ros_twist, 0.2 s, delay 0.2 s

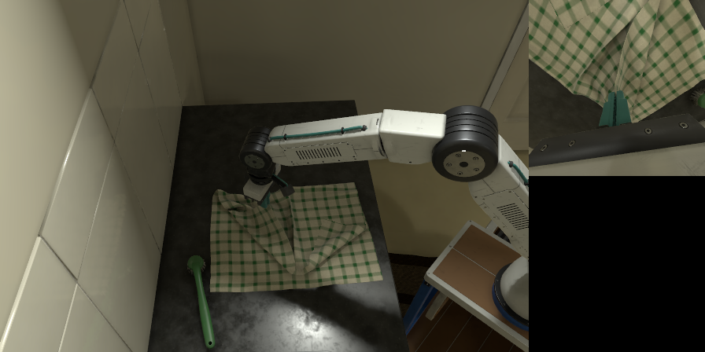R 537 -671 111, -5 -2 -100, 96 26 -5, 2. Camera 1033 -153 1096, -44 -46 -77, -69 72 -3

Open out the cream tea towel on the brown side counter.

twist: {linear: {x: 0.120, y: 0.001, z: 0.037}, angular: {x: -0.05, y: 0.15, z: 0.08}}
gripper: {position: 0.005}
